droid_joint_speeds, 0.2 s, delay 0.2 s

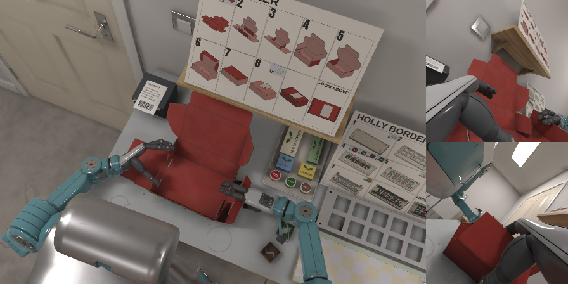R joints 31 44 -46 87 136 -61 -97, 396 -112 930, -2 71 -71, -2 71 71, 96, tips 16 -12 123, 21 104 125, 4 106 125. L joints -9 28 -9 103 127 -39 -30, 390 131 952, 5 -99 -12, -97 -2 -25, 96, tips 16 12 123, 21 -106 124, 4 -106 125. Torso joints 360. Base. Camera 24 -215 2281, 35 17 -92, 44 -90 0

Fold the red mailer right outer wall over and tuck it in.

[0.00, 0.00, 0.00, -0.01, 0.00, 0.00, -0.01, 0.00, 0.000, 0.000, 0.000, 0.000, 0.000, 0.000, 0.000, 0.000, 0.000, 0.14, 0.00, -0.09, -0.18, 0.09, -0.01, -0.10, 0.00, 0.000, 0.000, 0.000, 0.000, 0.000, 0.000, 0.000, 0.000, 0.000, 0.002, 0.000, 0.000, 0.00]
